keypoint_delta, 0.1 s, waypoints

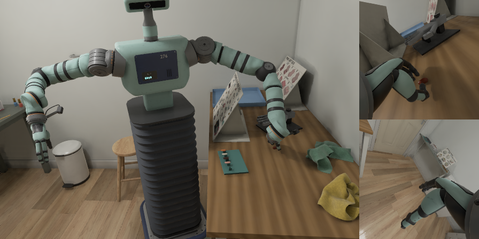R -524 454 765, 0 100 0, 27 0 -96, 81, tips 13 -10 103, 18 89 104, 3 90 105. L 410 662 1023, 31 94 14, 23 7 -97, 14, tips 14 -21 90, 14 -58 91, 5 -37 62. Base. Camera 676, -4 42 91, 100 8 0

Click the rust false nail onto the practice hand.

R500500500501500500501500500t500500500i500500500m500500500 L525485503449511473454513483t500501500i499499500m500500499 B500500500
